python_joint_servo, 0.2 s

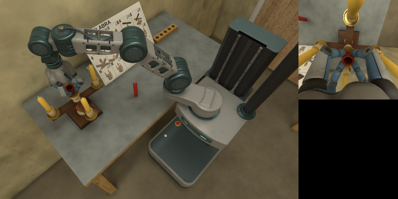R joints 69 -32 36 52 2 92 2, 490 -438 232, 0 0 -100, 76 -65 -1, 29, tips 0 -25 156, 24 0 157, 0 23 157, -24 0 157. Torso joints 594. Base. Camera 595 137 938, -37 -36 -86, -71 71 1
arm.servo_j([1.206, -0.560, 0.624, 0.912, 0.034, 1.611, 0.032])
arm.gripper.move(0.029)
arm.move_thumb(0.000, -0.025, 0.156)
arm.move_index(0.024, 0.000, 0.157)
arm.move_middle(0.000, 0.023, 0.157)
arm.move_ring(-0.024, 0.000, 0.157)
torso.move(0.594)
base.move(0.000, 0.000, 0.000)

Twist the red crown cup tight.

arm.servo_j([1.211, -0.565, 0.617, 0.921, 0.017, 1.601, 0.022])
arm.gripper.move(0.014)
arm.move_thumb(0.000, -0.004, 0.146)
arm.move_index(-0.008, 0.000, 0.138)
arm.move_middle(0.000, -0.007, 0.139)
arm.move_ring(0.008, 0.000, 0.138)
